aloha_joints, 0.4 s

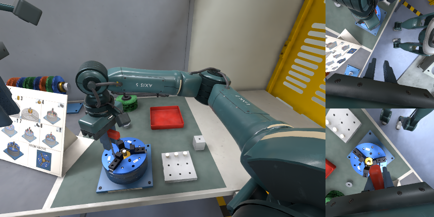R joints 85 34 -77 105 -92 100 -139, 442 -114 180, 2 1 -100, -49 87 0, 17. L joints 132 17 -99 88 -51 96 -36, 398 31 380, 0 0 -100, -96 27 0, 22. Torso joints 422. Base. Head -37 34. Camera 100 -53 518, 66 -50 -57, -60 -80 0
[2.298, 0.305, -1.730, 1.533, -0.888, 1.672, -0.634, 0.20, 1.491, 0.595, -1.341, 1.824, -1.606, 1.745, -2.433, 0.16, 0.422, 0.000, 0.000, 0.000, -0.648, 0.602]

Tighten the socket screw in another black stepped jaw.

[2.296, 0.306, -1.731, 1.534, -0.888, 1.671, -0.634, 0.20, 1.467, 0.597, -1.359, 1.832, -1.641, 1.721, -2.426, 0.00, 0.422, 0.000, 0.000, 0.000, -0.647, 0.602]
